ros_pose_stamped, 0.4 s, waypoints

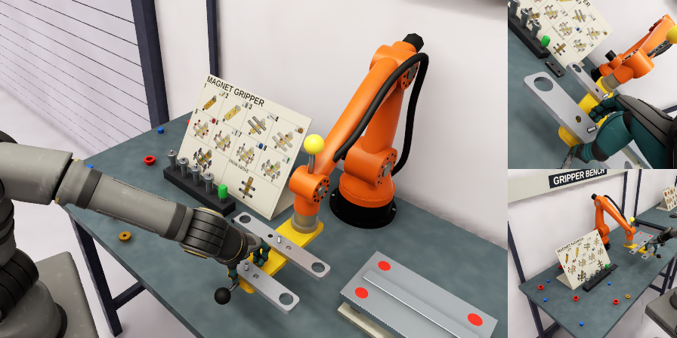R 467 -149 152, 0 0 -100, 96 27 0, 50, tips 12 9 104, 18 72 105, 4 71 105. Base. Camera 204 -597 782, 42 68 -60, 86 -52 1
pose: {position: {x: 0.4668, y: -0.1493, z: 0.1518}, orientation: {x: 0.605, y: 0.796, z: 0.001, w: 0.002}}
gripper: {position: 0.0499}
thumb: {thumb_x: 0.0124, thumb_y: 0.0090, thumb_z: 0.1043}
index: {index_x: 0.0178, index_y: 0.0716, index_z: 0.1054}
middle: {middle_x: 0.0037, middle_y: 0.0714, middle_z: 0.1050}
base: {forward: 0.0000, left: 0.0000, turn_left: 0.000}

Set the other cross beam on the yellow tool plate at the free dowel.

pose: {position: {x: 0.4665, y: -0.1490, z: 0.1605}, orientation: {x: 0.605, y: 0.796, z: 0.000, w: 0.001}}
gripper: {position: 0.0495}
thumb: {thumb_x: 0.0125, thumb_y: 0.0085, thumb_z: 0.1043}
index: {index_x: 0.0179, index_y: 0.0703, index_z: 0.1049}
middle: {middle_x: 0.0039, middle_y: 0.0715, middle_z: 0.1049}
base: {forward: -0.0002, left: 0.0000, turn_left: 0.000}
